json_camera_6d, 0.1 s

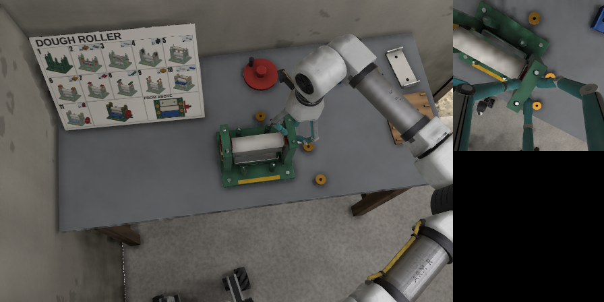R 172 -51 1075, -1 33 94, 99 -12 5, 27, tips 0 -20 201, 17 10 199, -18 9 200. Base. Camera 1179, 0 -31 -95
{"arm": {"position": [0.172, -0.051, 1.075], "rotation": [-0.134, -0.935, 0.328, 0.991, -0.124, 0.053], "gripper": 0.027, "thumb": [0.000, -0.020, 0.201], "index": [0.017, 0.010, 0.199], "middle": [-0.018, 0.009, 0.200]}, "base": [0.000, 0.000, 0.000]}

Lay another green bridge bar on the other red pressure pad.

{"arm": {"position": [0.171, -0.049, 1.080], "rotation": [-0.134, -0.935, 0.327, 0.991, -0.123, 0.053], "gripper": 0.012, "thumb": [0.000, -0.001, 0.195], "index": [0.016, -0.003, 0.197], "middle": [-0.017, -0.004, 0.197]}, "base": [0.000, 0.000, 0.000]}
